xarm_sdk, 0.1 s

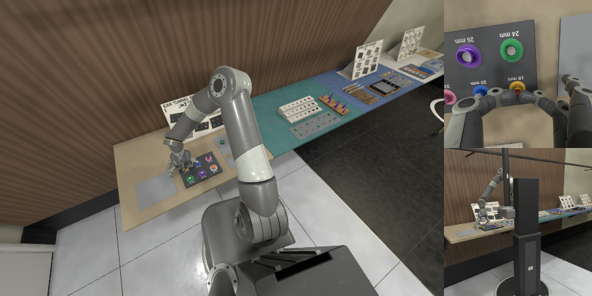R 495 239 37, 0 1 -100, -1 100 1, 4, tips 0 -15 157, 30 95 176, 0 12 160, -30 98 175. Base. Camera 10 136 871, 55 -16 -82, -28 -96 0
arm.set_servo_cartesian([495.1, 238.9, 36.7, 179.2, 0.2, -179.2])
arm.set_gripper_position(21)
arm.move_thumb(0.0, -15.2, 157.4)
arm.move_index(30.3, 94.7, 176.4)
arm.move_middle(0.0, 11.8, 160.0)
arm.move_ring(-30.3, 98.2, 175.4)
base.move(0.0, 0.0, 0.0)

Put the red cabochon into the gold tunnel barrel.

arm.set_servo_cartesian([496.1, 238.7, 36.1, 179.1, 0.1, -179.2])
arm.set_gripper_position(0)
arm.move_thumb(0.0, -13.2, 156.9)
arm.move_middle(0.0, 9.3, 159.0)
arm.move_ring(-30.3, 98.1, 175.5)
